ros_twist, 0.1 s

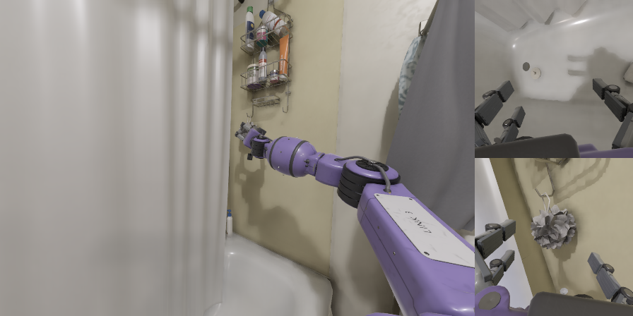R 771 -771 1071, 67 -70 24, -54 -68 -49, 128. L 602 40 363, 43 35 -83, 17 -94 -31, 128. Head -50 5. Camera 282 -71 1024, 64 -76 -9, -77 -64 0

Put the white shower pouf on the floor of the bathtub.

right_twist: {linear: {x: 0.076, y: -0.082, z: 0.025}, angular: {x: 0.00, y: 0.00, z: 0.00}}
right_gripper: {position: 0.128}
left_twist: {linear: {x: 0.000, y: 0.001, z: 0.000}, angular: {x: 0.00, y: 0.00, z: 0.00}}
left_gripper: {position: 0.128}
head: {pan: 0.00, tilt: 0.00}
